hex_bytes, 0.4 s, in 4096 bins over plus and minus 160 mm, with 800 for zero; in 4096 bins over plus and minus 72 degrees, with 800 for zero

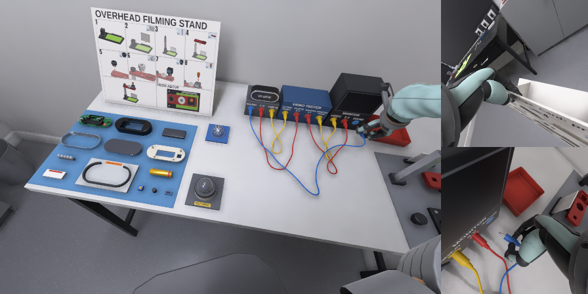R 481 483 402, -44 87 24, 89 46 -5, 2, tips 15 28 90, 16 47 92, 6 38 53. L -562 557 -430, 1 100 0, 97 -1 24, 0, tips -2 -44 100, 16 -36 101, 3 -51 107. Base. Head -14 46. Camera 1325, 3 82 58, 100 -4 0

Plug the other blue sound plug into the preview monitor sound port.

88685D86B808846885FFF8107FA8028008008008008008008058037FC800800800FFF800800800800800800800800800800800800800800
